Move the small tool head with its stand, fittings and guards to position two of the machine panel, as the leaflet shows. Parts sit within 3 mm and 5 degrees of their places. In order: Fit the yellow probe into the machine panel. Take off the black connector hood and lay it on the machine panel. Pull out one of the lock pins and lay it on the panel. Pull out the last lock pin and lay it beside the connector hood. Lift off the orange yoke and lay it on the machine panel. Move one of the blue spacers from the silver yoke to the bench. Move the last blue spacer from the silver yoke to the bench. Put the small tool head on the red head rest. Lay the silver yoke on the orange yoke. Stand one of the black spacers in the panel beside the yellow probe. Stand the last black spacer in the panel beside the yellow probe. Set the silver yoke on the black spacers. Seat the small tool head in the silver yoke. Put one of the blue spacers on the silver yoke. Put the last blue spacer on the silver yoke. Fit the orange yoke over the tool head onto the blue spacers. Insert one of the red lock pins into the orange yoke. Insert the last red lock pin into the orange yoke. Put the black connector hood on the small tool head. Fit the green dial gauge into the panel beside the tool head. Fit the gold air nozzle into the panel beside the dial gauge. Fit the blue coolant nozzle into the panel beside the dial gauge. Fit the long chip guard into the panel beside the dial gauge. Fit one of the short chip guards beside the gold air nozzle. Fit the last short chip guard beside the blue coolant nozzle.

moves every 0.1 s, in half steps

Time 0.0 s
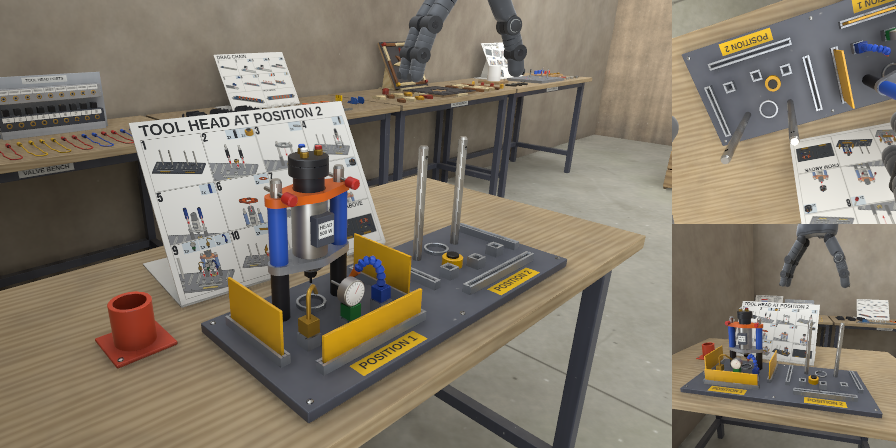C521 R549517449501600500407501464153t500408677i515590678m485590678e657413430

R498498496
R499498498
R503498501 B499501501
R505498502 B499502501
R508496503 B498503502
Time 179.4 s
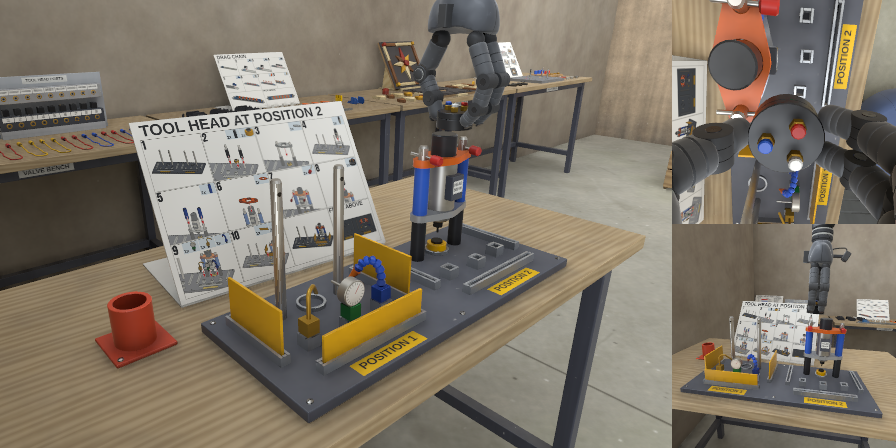C521 R548534459501600500566499425047t500465676i515534678m485534678e647423423

R498510584
R500518555
R502514523
hold
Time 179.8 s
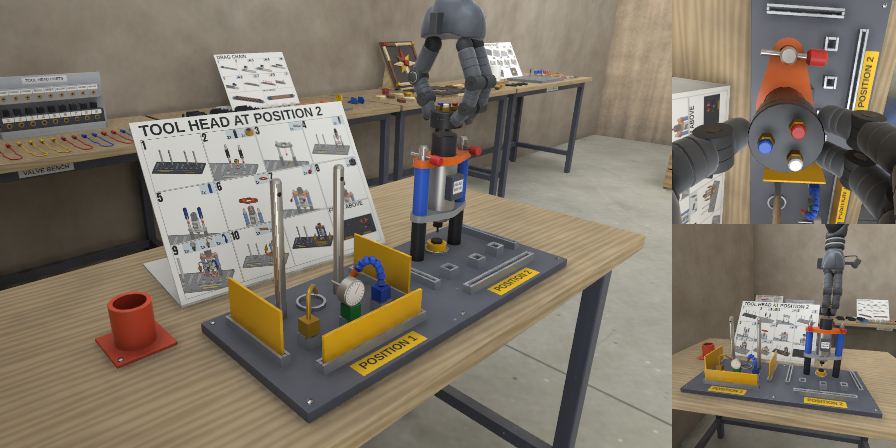C521 R548537473501600499566499425047t500465676i515534678m485534678e643426425

R500496496
hold
hold
R498506496503500501500
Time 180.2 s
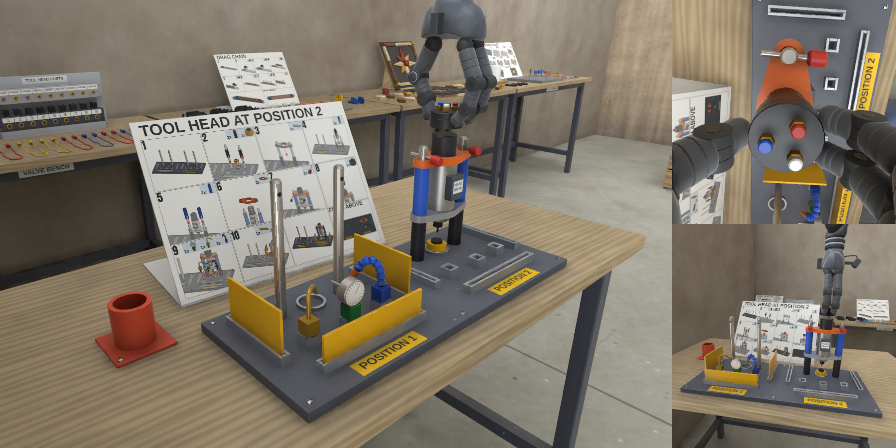C521 R548537473501600500566500425047t500465676i515534678m485534678e643426425

R498514496e497506503
R500518496
R498516496
R498520496
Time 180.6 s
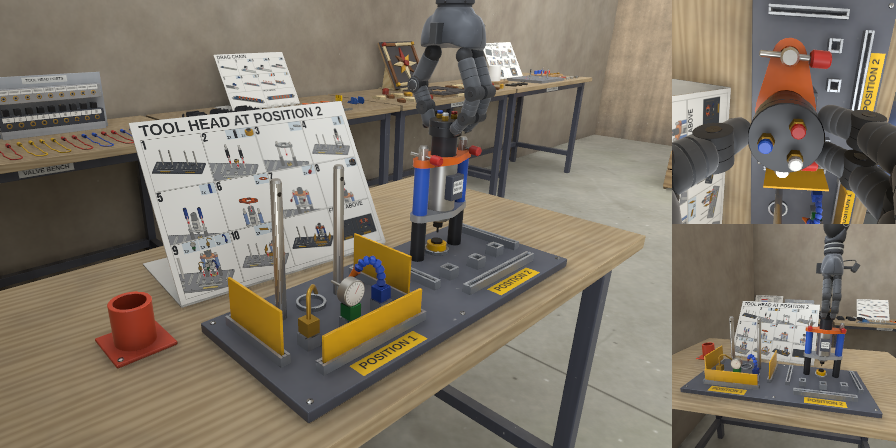C521 R548541473501600501566501425047t500465676i515534678m485534678e643427426

R498520496
R501512497
hold
hold
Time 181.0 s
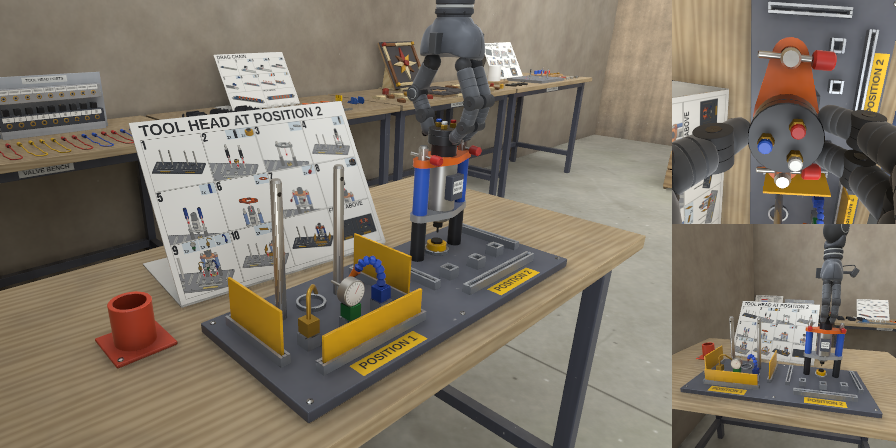C521 R548544473500600501566501425047t500465676i515534678m485534678e643428426

R498498496
Rt500509498i500493499m500493499
Rt500503500i500498500m500498500
R499496498t500499500i500501500m500501500
Rt500498500i500502500m500502500
R500492496t500497500i500503500m500503500
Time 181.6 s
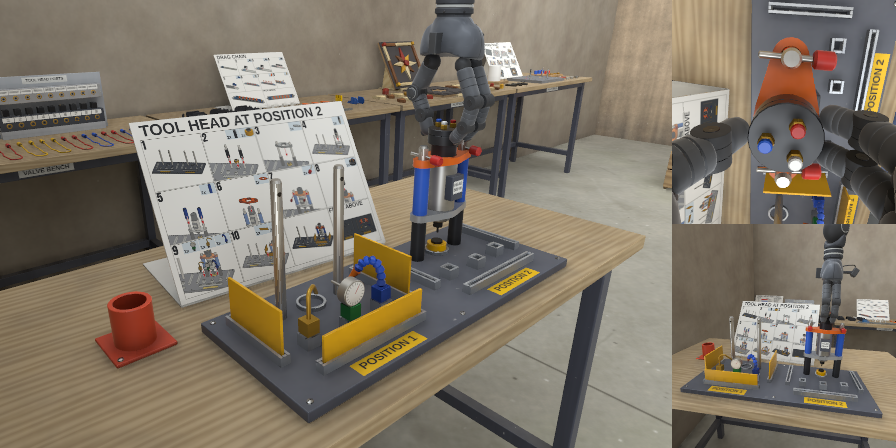C521 R548544473500600501566501425051t500463676i515536678m485536678e643429426

R500476496t500496500i500504500m500504500
R498460495t500493500i500507500m500507500
R491456484501504502500
R482458469503510503500
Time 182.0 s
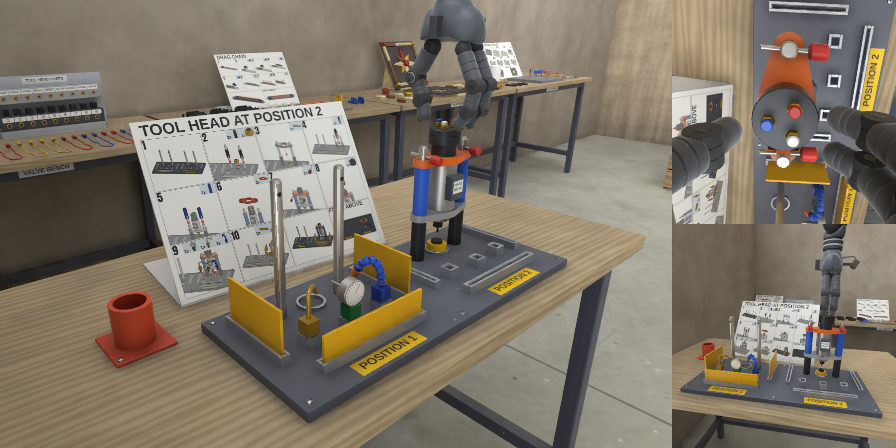C521 R547537471499600502565502424064t500456676i515542678m485542678e644426425

R470458443506522508500
R460458415507534516500e538496492
R462472392510544522500e556508492
R466488380510552526500e562520496
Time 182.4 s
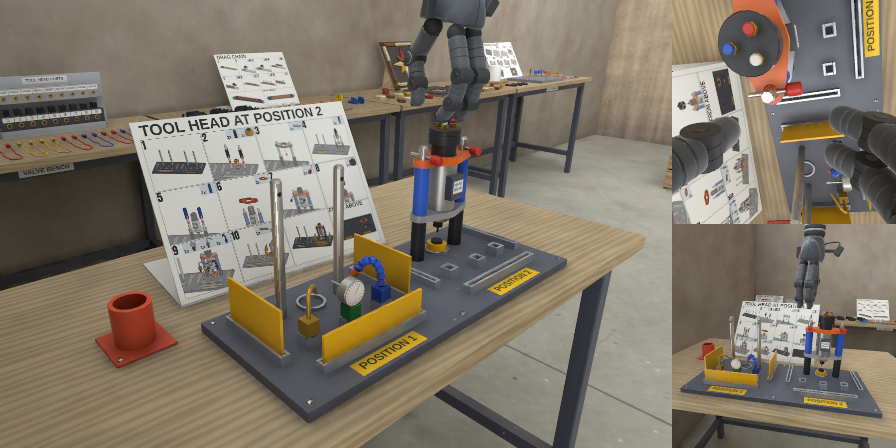C521 R539531453489599511541514410065t500456676i515543678m485543678e651424423

R471508377506558532500e564536500
R475526377504560538500e561546503
R480544382501562541500e552558507
R479556385498562545500e538564511
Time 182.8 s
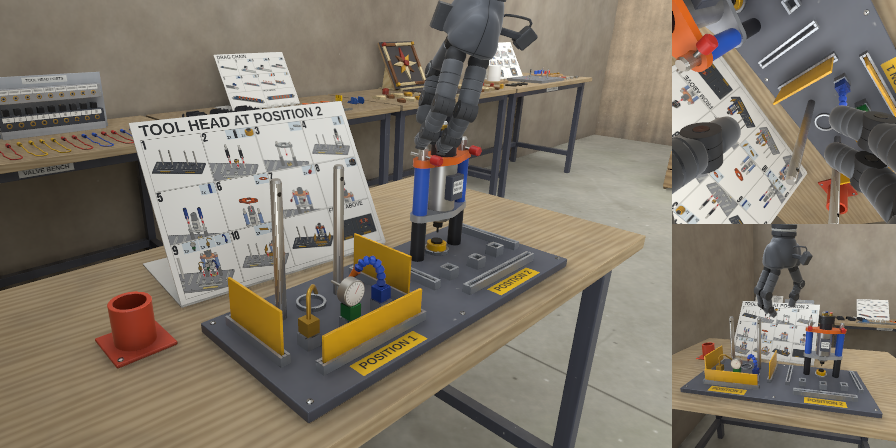C521 R533537429471593524493523403065t500456676i515543678m485543678e662431424

R477570385494564549500e521572517
R472584390492562554500e499584522
R467592398490558555500e480594529
R463594418487550550500e467594528
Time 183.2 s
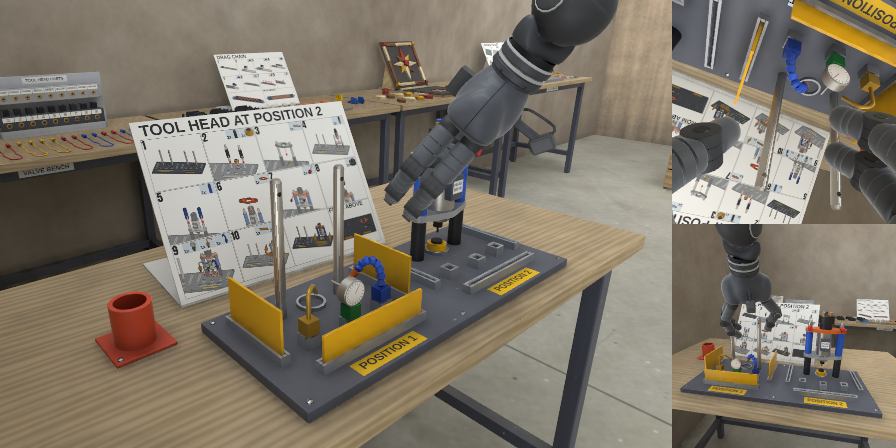C521 R527554409452580536447507415065t500456676i515543678m485543678e658446428

R460590435486542546500e463600525
R458588455487534539500
R458580475491526533500
R458574488493520527500
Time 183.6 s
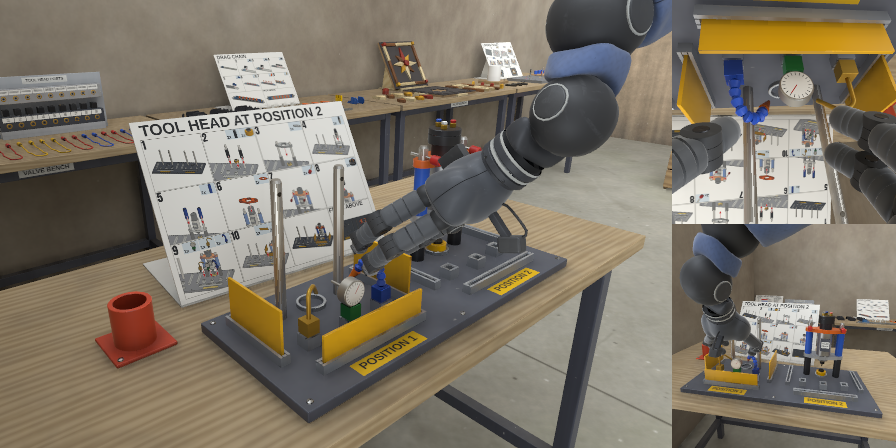C521 R518571401442569543430484431065t500456676i515543678m485543678e649466433

R462564499495516522500e528618498
R469546505496510515500e531586497
R482522504498504510500e532548492
R493508499e528526494
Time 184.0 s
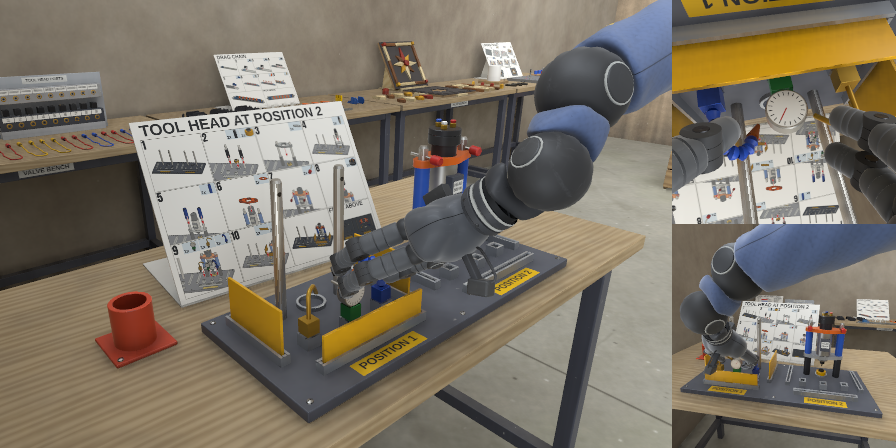C521 R513579402439565545427476436065t500456676i515543678m485543678e650482433

Re523510498
hold
hold
hold
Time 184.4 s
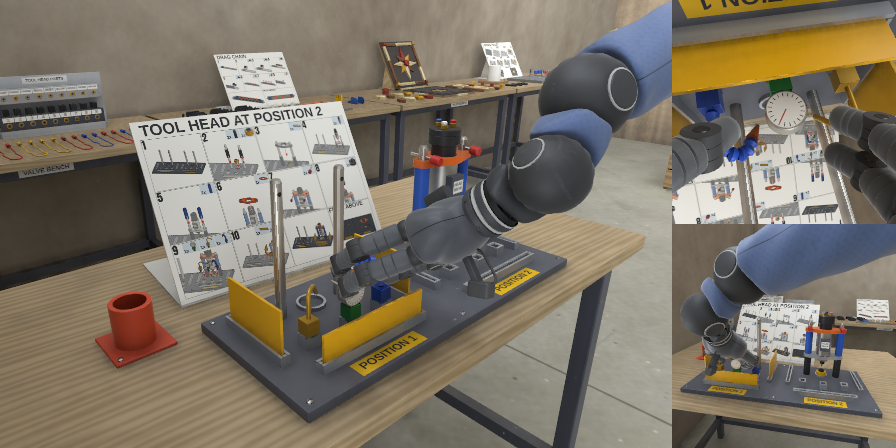C521 R513579402438565545427475436065t500456676i515543678m485543678e652483433

Rt500501500i500499500m500499500
R499498498t500509500i500491500m500491500
R497500499t500502500i500499500m500499500
R488510503499500498500t500506499i500496499m500496499
